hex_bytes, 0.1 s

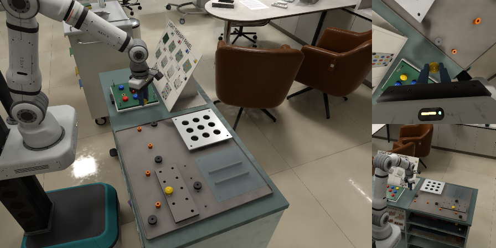R -168 672 902, 1 100 0, -40 0 -92, 25. Base. Camera 781, 1 66 75, 100 -1 0

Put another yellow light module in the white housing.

71872C7F6800800800FF4800800800
